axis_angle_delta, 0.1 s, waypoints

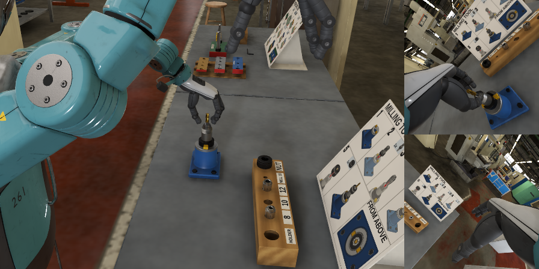R 564 -104 530, 0 0 -100, 100 0 0, 96, tips 15 -12 123, 21 106 124, 4 106 125. L 494 409 162, 9 8 -99, -100 0 -9, 27, tips 15 -27 124, 21 -69 125, 4 -68 125. Base. Camera 450 -661 691, 3 88 -48, 100 -2 3

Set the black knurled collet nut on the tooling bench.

right position: -0.1 0.0 0.0
left position: 0.0 0.0 0.1; rotation: 0.82 0.57 -0.08 0.5; gripper: 3.1; thumb: 0.0 0.4 0.0; index: 0.0 0.0 0.0; middle: 0.0 -0.2 0.0
base: 0.0 0.0 0.0
